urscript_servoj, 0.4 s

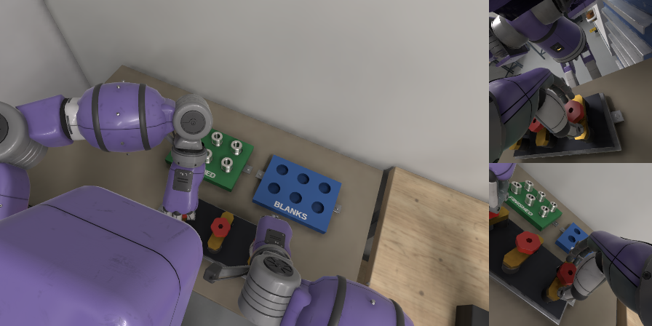R joints 151 49 -100 140 74 -80 86, 422 -95 98, -1 0 -100, 99 13 -1, 52, tips 16 13 124, 24 80 126, 6 80 125, -10 40 65. L joints 144 32 -106 92 143 -96 -107, 423 95 97, 1 1 -100, 96 27 1, 51, tips 15 -14 124, 24 -80 125, 7 -79 125, -10 -40 65. Torso joints 331. Camera 262 -84 709, 46 15 -87, 42 -91 7
servoj([2.6268, 0.8517, -1.7434, 2.4361, 1.2892, -1.3878, 1.4994]) # right
rq_move(118) # right
set_thumb([0.016, 0.013, 0.124]) # right
set_index([0.024, 0.080, 0.126]) # right
set_middle([0.006, 0.080, 0.125]) # right
set_ring([-0.010, 0.040, 0.065]) # right
servoj([2.5153, 0.5583, -1.8503, 1.6102, 2.4885, -1.6807, -1.8608]) # left
rq_move(120) # left
set_thumb([0.015, -0.014, 0.124]) # left
set_index([0.024, -0.080, 0.125]) # left
set_middle([0.007, -0.079, 0.125]) # left
set_ring([-0.010, -0.040, 0.065]) # left
set_torso([0.331])

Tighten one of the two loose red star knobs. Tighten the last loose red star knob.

servoj([2.5078, 1.0541, -1.6868, 2.2868, 1.6436, -0.9919, 0.3312]) # right
set_thumb([0.015, 0.013, 0.124]) # right
set_index([0.024, 0.079, 0.126]) # right
servoj([2.5601, 0.8277, -1.8688, 1.8446, 2.4436, -1.2371, -1.2079]) # left
set_index([0.024, -0.079, 0.125]) # left
set_torso([0.332])
